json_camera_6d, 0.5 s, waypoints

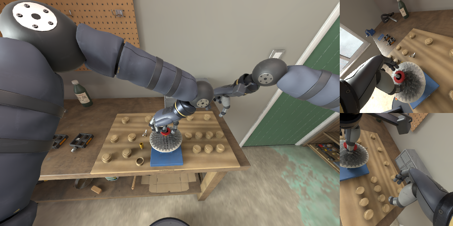R 195 -11 496, 1 75 66, -62 -51 60, 47, tips 15 15 124, 24 78 125, 7 78 125, -10 41 66, -21 39 59. L -19 69 469, -1 75 67, 98 14 -13, 50, tips 15 -14 125, 23 -79 126, 6 -80 125, -10 -40 66, -22 -39 59. Base. Camera 543, 0 -75 -66
{"right": {"position": [0.195, -0.011, 0.496], "rotation": [-0.786, 0.411, -0.462, -0.618, -0.512, 0.596], "gripper": 0.047, "thumb": [0.015, 0.015, 0.124], "index": [0.024, 0.078, 0.125], "middle": [0.007, 0.078, 0.125], "ring": [-0.010, 0.041, 0.066], "little": [-0.021, 0.039, 0.059]}, "left": {"position": [-0.019, 0.069, 0.469], "rotation": [0.192, -0.651, 0.735, 0.981, 0.138, -0.134], "gripper": 0.050, "thumb": [0.015, -0.014, 0.125], "index": [0.023, -0.079, 0.126], "middle": [0.006, -0.080, 0.125], "ring": [-0.010, -0.040, 0.066], "little": [-0.022, -0.039, 0.059]}, "base": [0.000, 0.000, 0.000]}

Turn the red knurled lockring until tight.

{"right": {"position": [0.194, -0.012, 0.497], "rotation": [-0.786, 0.410, -0.463, -0.618, -0.511, 0.597], "gripper": 0.047, "thumb": [0.015, 0.016, 0.124], "index": [0.024, 0.078, 0.125], "middle": [0.006, 0.077, 0.125], "ring": [-0.010, 0.041, 0.066], "little": [-0.022, 0.039, 0.059]}, "left": {"position": [-0.020, 0.070, 0.471], "rotation": [-0.136, -0.653, 0.745, 0.991, -0.078, 0.113], "gripper": 0.043, "thumb": [0.015, -0.019, 0.125], "index": [0.023, -0.074, 0.126], "middle": [0.007, -0.075, 0.125], "ring": [-0.010, -0.040, 0.065], "little": [-0.021, -0.039, 0.060]}, "base": [0.000, 0.000, 0.000]}
